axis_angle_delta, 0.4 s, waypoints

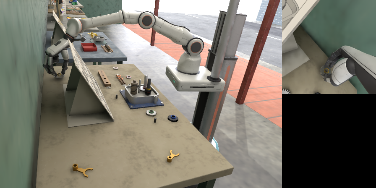R 901 74 43, 0 2 -100, 86 50 1, 34, tips 20 40 177, 34 92 178, 9 98 178, -14 58 85, -30 58 77. Base. Camera 653 1309 534, -19 -87 -45, -98 16 9

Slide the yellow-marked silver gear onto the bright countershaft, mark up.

position: 0.0 0.0 0.6; rotation: -0.41 0.72 -0.57 0.1; gripper: 1.9; thumb: 0.3 2.2 -0.6; index: -0.2 -1.1 -0.3; middle: 0.0 -0.9 -0.3; ring: -0.1 0.1 -0.5; little: -0.1 0.1 -0.5
base: 0.0 0.0 0.0
